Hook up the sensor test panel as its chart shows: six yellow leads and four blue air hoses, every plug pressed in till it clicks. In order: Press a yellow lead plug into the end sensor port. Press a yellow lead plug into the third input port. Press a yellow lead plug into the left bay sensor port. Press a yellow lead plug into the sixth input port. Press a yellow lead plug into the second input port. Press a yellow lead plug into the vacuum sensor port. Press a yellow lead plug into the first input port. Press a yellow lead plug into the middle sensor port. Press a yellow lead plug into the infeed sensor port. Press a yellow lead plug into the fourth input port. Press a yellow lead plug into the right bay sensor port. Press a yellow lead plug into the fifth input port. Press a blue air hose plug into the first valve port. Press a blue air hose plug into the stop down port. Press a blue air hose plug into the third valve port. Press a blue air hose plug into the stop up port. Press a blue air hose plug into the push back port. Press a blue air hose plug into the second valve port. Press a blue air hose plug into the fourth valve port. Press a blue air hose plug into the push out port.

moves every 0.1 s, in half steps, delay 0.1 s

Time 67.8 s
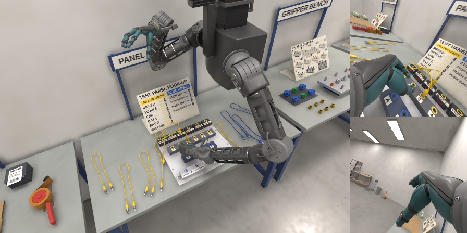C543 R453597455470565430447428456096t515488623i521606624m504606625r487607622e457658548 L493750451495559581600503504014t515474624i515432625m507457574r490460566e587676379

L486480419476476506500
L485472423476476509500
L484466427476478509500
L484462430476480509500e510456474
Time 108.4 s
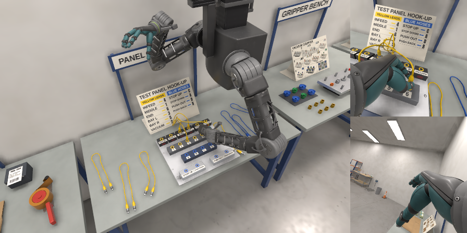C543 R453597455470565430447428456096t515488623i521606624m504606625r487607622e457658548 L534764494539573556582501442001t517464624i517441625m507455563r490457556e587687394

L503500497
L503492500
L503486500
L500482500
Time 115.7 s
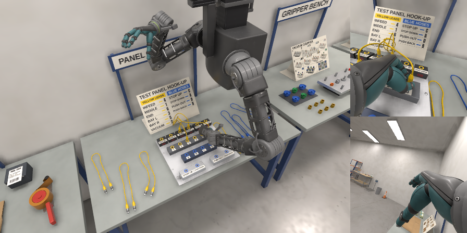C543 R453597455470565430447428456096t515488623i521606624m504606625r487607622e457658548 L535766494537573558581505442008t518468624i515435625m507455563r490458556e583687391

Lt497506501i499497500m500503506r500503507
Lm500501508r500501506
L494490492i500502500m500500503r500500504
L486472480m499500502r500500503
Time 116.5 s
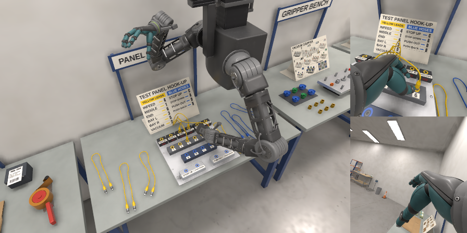C543 R453597455470565430447428456096t515488623i521606624m504606625r487607622e457658548 L529755486535576555582505443014t515474625i515432626m506457573r490460566e583682384

L456416453480496514500
L450422448476496516500
L442444442474496517500
L436468436474496517500
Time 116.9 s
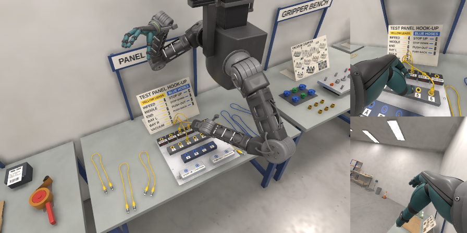C543 R453597455470565430447428456096t515488623i521606624m504606625r487607622e457658548 L518739474525587543583504444014t515474625i515433626m506457574r490460566e586674377

L432488432471494518500
L430502428469492518500
L431510430469492518500
L433514431469492518500
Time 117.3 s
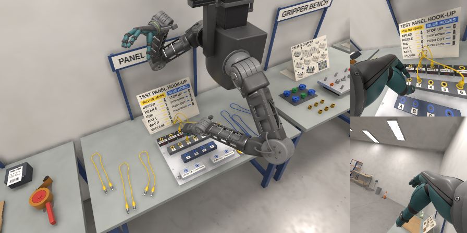C543 R453597455470565430447428456096t515488623i521606624m504606625r487607622e457658548 L503737459511597523585503447014t515474625i515433626m506457574r490460566e584672375

L433516434469492518500
L435520435470492516500
L437522435470490516500
L440524435467488516500
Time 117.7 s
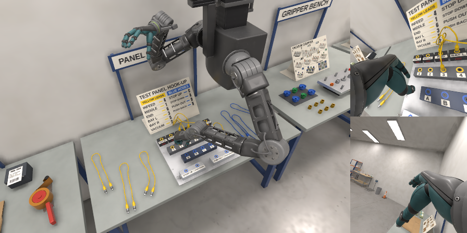C543 R453597455470565430447428456096t515488623i521606624m504606625r487607622e457658548 L488741443498600501588502452014t515474625i515433626m506457574r490460566e581675376

L439524436467488516500
L433526436468490515500
L430526434467488514500
L432524432465488512500
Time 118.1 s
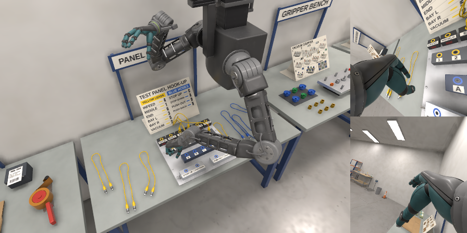C543 R453597455470565430447428456096t515488623i521606624m504606625r487607622e457658548 L474746428488597477591502459014t515474625i515433626m506457574r490460566e578681381

L433528434468488512500
L432532432468488512500
L432538435470486511500
L431548440471488509500
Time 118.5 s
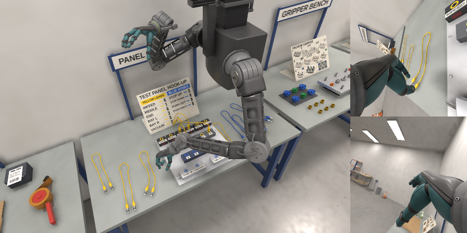C543 R453597455470565430447428456096t515488623i521606624m504606625r487607622e457658548 L457754410484586451595500469014t515474625i515433626m506457574r490460566e569690391

L437556442475490507500
L447558448479490506500
L459554459483492504500
L468548470489496504500
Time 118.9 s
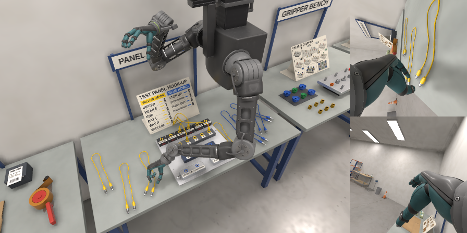C543 R453597455470565430447428456096t515488623i521606624m504606625r487607622e457658548 L446764399485577438597500476014t515474625i515433626m506457574r490460566e560694398

L480536480
L494520492
L498506499
hold
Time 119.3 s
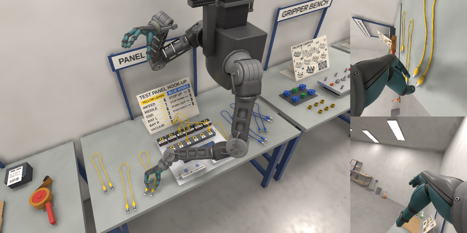C543 R453597455470565430447428456096t515488623i521606624m504606625r487607622e457658548 L443770396484574435597500477014t515474625i515433626m506457574r490460566e554696403

hold
L504522501
L507542501
L507542501
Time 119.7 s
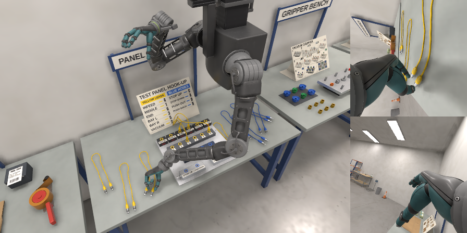C543 R453597455470565430447428456096t515488623i521606624m504606625r487607622e457658548 L443773396484574435597500477014t515474625i515433626m506457574r490460566e554696403

L503530500
L501516498
L502506501
hold
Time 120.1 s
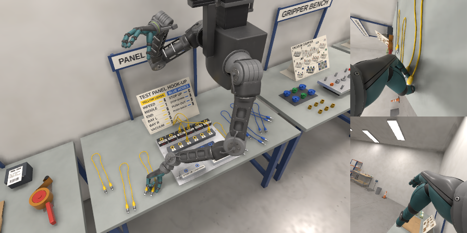C543 R453597455470565430447428456096t515488623i521606624m504606625r487607622e457658548 L444778396484574435597500477014t515474624i515433626m506457574r490460566e553697407

hold
Lt500495500i500506500
hold
Lt501495500i501506500
Lt501495500i501507500
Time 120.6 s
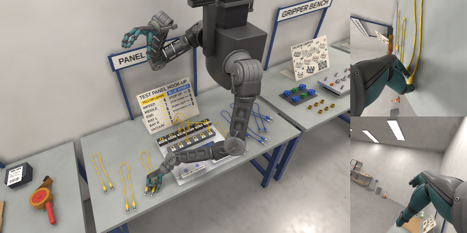C543 R453597455470565430447428456096t515488623i521606624m504606625r487607622e457658548 L444778396484574435597500477007t515469624i515437626m506457574r490460566e553697407

L502502501t500495500i501507500
Lt500495500i501508500
Lt500496499i501507498
L503504500t501490496i502512495m500500498r500500498
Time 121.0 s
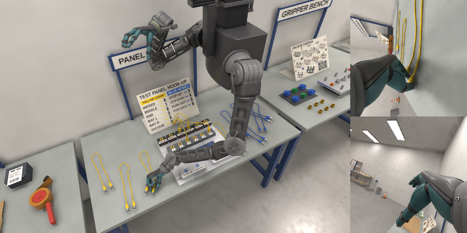C543 R453597455470565430447428456096t515488623i521606624m504606625r487607622e457658548 L444778396484574435597500477003t515467625i515440627m506456574r490460566e553697407

Lt502483494i503518492m500500497r500500497
Lt502482494m500500497r500500497
Lt502482494i503518493m500500497r500500497
Lm500500497r500500497
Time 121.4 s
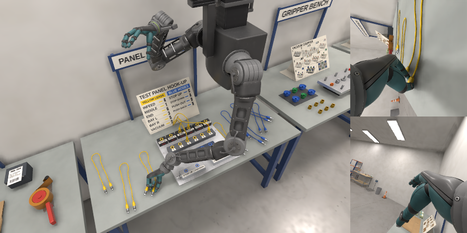C543 R453597455470565430447428456096t515488623i521606624m504606625r487607622e457658548 L444778396484574435597501477002t515466624i516442626m506456571r490460563e553697407

Lm500500497r500500497
Lm500500497r500499497
hold
Lm500500497r500499497
hold
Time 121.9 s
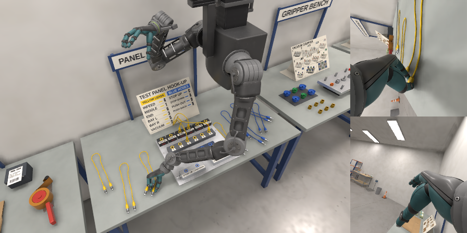C543 R453597455470565430447428456096t515488623i521606624m504606625r487607622e457658548 L444778396484574435597501477002t515466624i516442626m506456567r490459558e553697407

L503496500t502479492i504521491m500500497r500499498
L502476501t502477491i504523490m500500497
L502450504501500498500t502481493i503519492m500499498r500499499
L507428514510500498500t501488497i501513496m500499498r500499499
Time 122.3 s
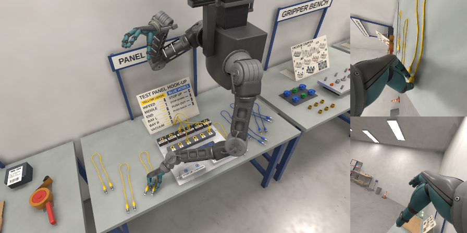C543 R453597455470565430447428456096t515488623i521606624m504606625r487607622e457658548 L444775396484575435597500477002t515465624i518442626m506456564r490458556e554697406

L516416524521502494500t502490497i501511496e530478447
L522412535531502492500t502488496i502513496e529472440
L524414542535502491500t502485495i502515495e525470444
L524420545536502489500t502482494i503517494
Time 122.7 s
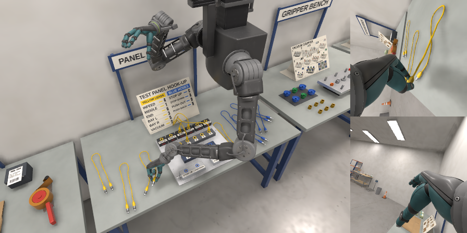C543 R453597455470565430447428456096t515488623i521606624m504606625r487607622e457658548 L449755404487587452597500475003t515466624i516442626m506455562r490457555e562691393

L526428544536502489500t502480493i503520492
L525436541538502490500t503478492i504522491
L525442541538502490500t503477491i505523490
L524448545536502489500
